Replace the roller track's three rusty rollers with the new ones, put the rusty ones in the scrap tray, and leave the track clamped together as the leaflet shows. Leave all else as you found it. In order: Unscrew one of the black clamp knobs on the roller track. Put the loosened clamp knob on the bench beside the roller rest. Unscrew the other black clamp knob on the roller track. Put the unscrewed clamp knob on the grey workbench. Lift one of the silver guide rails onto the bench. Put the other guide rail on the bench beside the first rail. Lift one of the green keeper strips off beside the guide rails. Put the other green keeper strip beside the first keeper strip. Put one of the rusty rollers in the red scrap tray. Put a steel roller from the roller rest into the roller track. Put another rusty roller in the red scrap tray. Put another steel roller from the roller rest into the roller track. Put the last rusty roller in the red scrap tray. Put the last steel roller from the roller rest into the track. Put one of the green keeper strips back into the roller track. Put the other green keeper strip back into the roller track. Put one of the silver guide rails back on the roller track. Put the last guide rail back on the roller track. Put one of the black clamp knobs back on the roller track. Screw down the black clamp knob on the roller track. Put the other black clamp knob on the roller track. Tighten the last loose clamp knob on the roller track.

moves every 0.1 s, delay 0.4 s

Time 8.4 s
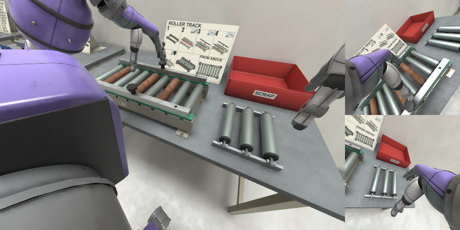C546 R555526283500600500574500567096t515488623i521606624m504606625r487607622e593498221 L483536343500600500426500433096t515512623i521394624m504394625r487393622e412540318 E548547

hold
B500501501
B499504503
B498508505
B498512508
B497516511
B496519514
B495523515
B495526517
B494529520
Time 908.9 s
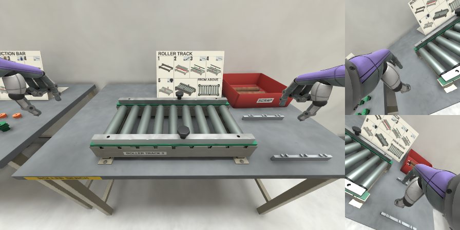C538 R590550321500600500499500600036t515512624i515582626m507544574r490541566e626526235 L411545319500600500501500400037t515489624i515417625m507456574r490460566e376528236 E500539

hold
hold
hold
hold
hold
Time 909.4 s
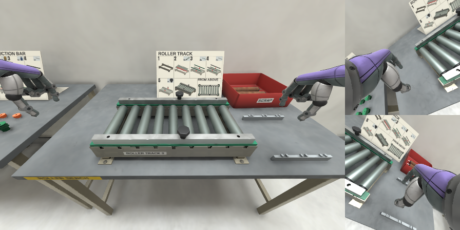C539 R587552317500600500500500600036t515512624i515582626m507544574r490541566e622528231 L407547317500600500500500400037t515489624i515417625m507456574r490460566e372531234 E500539

hold
hold
hold
hold
hold
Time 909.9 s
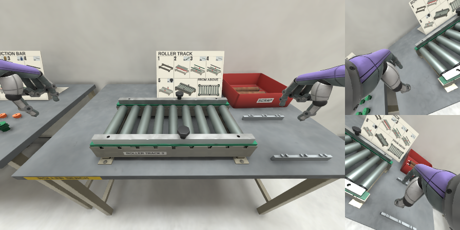C538 R590550321500600500499500600036t515512624i515582626m507544574r490541566e626526235 L410545319500600500501500400037t515489624i515417625m507456574r490460566e376528235 E500539

done
